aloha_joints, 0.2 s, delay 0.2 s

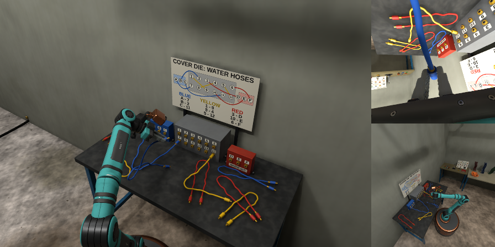R joints -11 -30 110 -53 91 78, 384 -118 325, 24 -77 -60, 95 30 0, 17. Base. Camera -718 -495 1220, 80 19 -57, 22 -97 0
[-0.194, -0.521, 1.914, -0.923, 1.594, 1.363, 0.15, 0.000, 0.000, 0.000]

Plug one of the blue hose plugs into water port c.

[-0.189, -0.485, 1.706, -0.904, 1.384, 1.029, 0.00, 0.000, 0.000, 0.000]
